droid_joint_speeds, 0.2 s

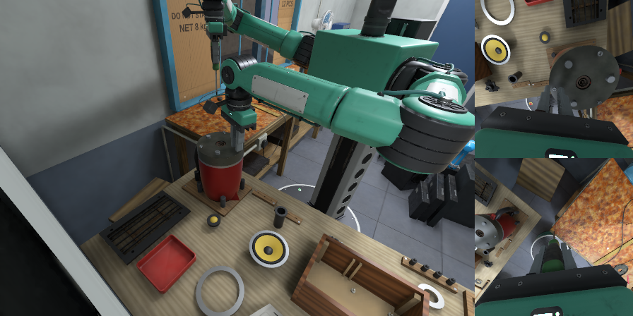R joints 115 57 -88 110 111 -106 -109, 499 -296 401, 0 0 -100, -26 -97 0, 29. L joints 95 24 -89 96 -85 92 -105, 581 52 245, 0 0 -100, 6 -100 0, 15. Torso joints 605. Base. Camera 837 516 602, -39 -69 -61, -88 46 4

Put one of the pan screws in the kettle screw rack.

[0.00, 0.00, 0.00, 0.00, 0.00, 0.00, 0.00, 1.00, -0.05, 0.00, -0.03, 0.02, -0.05, -0.04, 0.02, 0.86, 0.000, 0.000, 0.000, 0.00]
